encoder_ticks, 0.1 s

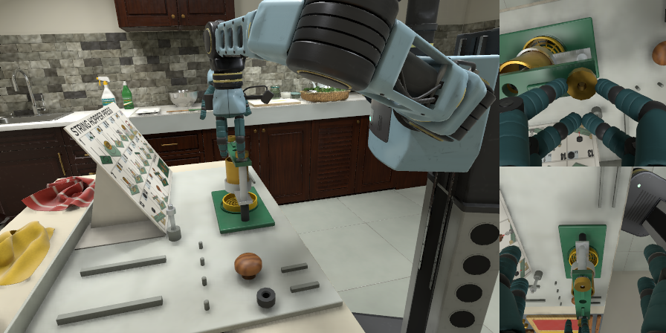R joints 114 22 -100 67 -56 92 23, 527 -71 241, -10 24 -97, -92 -38 0, 112, tips 18 -66 131, 19 66 131, -19 66 131, -19 -66 131. L joints 119 45 -104 104 -69 92 160, 449 170 197, 0 0 -100, -22 98 0, 23, tips 19 18 131, 19 -21 131, -19 -8 127, -19 7 127. Torso joints 661. Base. Camera 295 754 377, 19 -92 -34, -98 -18 -4
3345,2302,912,2812,1416,3097,2311,112,18,-66,131,19,66,131,-19,66,131,-19,-66,131,3405,2562,867,3236,1268,3095,3864,23,19,18,131,19,-21,131,-19,-8,127,-19,7,127,661,0,0,2048

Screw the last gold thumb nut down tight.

3345,2302,912,2812,1416,3097,2311,112,18,-66,131,19,66,131,-19,66,131,-19,-66,131,3396,2558,878,3234,1265,3100,3779,8,19,9,128,19,-3,125,-19,-9,127,-19,6,127,661,0,0,2048
